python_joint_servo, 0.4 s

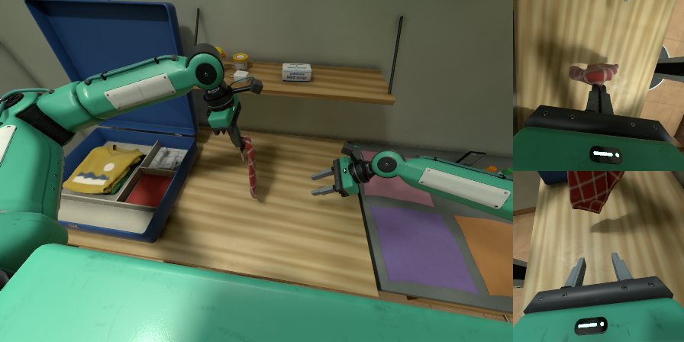R joints 73 58 -93 114 108 -40 -50, 506 -128 130, 3 73 -68, 100 -1 3, 50. L joints 85 43 -76 114 96 -88 -19, 520 124 273, 0 -25 -97, -100 0 0, 3. Torso joints 643. Base. Head 9 52. Camera 130 11 648, 61 9 -79, 15 -99 0
right.servo_j([1.273, 1.007, -1.620, 1.994, 1.882, -0.700, -0.875])
right.gripper.move(0.050)
left.servo_j([1.486, 0.756, -1.321, 1.987, 1.671, -1.533, -0.339])
left.gripper.move(0.003)
torso.move(0.643)
base.move(0.000, 0.000, 0.000)
head.move(0.152, 0.899)

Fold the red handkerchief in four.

right.servo_j([1.138, 0.999, -1.512, 1.945, 2.112, -0.650, -1.117])
left.servo_j([1.543, 0.750, -1.250, 1.989, 1.769, -1.569, -0.306])
left.gripper.move(0.000)
head.move(0.149, 0.899)
